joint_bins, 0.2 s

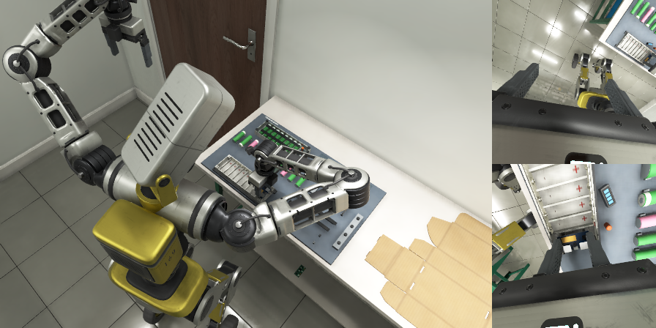R joints 103 47 -116 126 -93 72 4, 342 -164 46, 0 0 -100, 96 -27 0, 40. L joints 163 44 -125 85 -44 116 -145, 343 283 448, 0 0 -100, 0 -100 0, 110. Torso joints 374. Base. Camera -281 -384 1076, 54 25 -80, 44 -90 2

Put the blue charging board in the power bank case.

124 127 126 127 123 125 129 70 128 128 128 128 128 128 128 255 128 128 128 128
